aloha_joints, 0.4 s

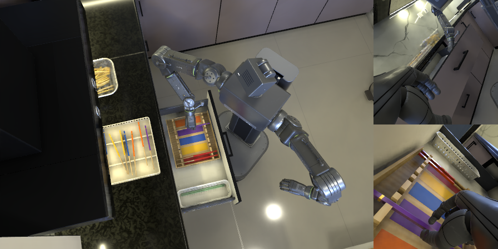R joints 41 76 -117 128 -33 -29 80, 215 -223 34, 1 -1 -100, 70 72 1, 1, tips 19 27 105, 18 52 106, 4 29 64, -7 28 54, -17 30 50. L joints -43 133 -55 115 -137 -72 172, 199 388 223, 9 -33 -94, -24 91 -34, 36, tips 13 -15 105, 18 -63 105, 3 -64 106, -10 -64 102, -23 -66 92. Torso joints 705. Base. Camera 696 162 1847, -24 -22 -94, -64 76 -1
[-0.748, 2.326, -0.967, 2.001, -2.393, -1.254, 3.007, 0.45, 0.013, -0.015, 0.105, 0.018, -0.063, 0.105, 0.003, -0.064, 0.106, -0.010, -0.064, 0.102, -0.023, -0.066, 0.092, 0.708, 1.334, -2.045, 2.228, -0.584, -0.513, 1.394, 0.02, 0.019, 0.027, 0.105, 0.018, 0.052, 0.106, 0.004, 0.029, 0.064, -0.007, 0.028, 0.054, -0.017, 0.030, 0.050, 0.705, 0.000, 0.000, 0.000]

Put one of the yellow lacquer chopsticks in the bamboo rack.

[-0.748, 2.325, -0.968, 2.001, -2.393, -1.254, 3.006, 0.45, 0.013, -0.014, 0.104, 0.018, -0.063, 0.105, 0.003, -0.064, 0.106, -0.010, -0.064, 0.102, -0.023, -0.067, 0.091, 0.781, 1.477, -2.055, 2.347, -0.477, -0.447, 1.243, 0.01, 0.019, 0.027, 0.105, 0.018, 0.052, 0.106, 0.004, 0.029, 0.064, -0.007, 0.028, 0.055, -0.016, 0.029, 0.050, 0.705, 0.000, 0.000, 0.000]
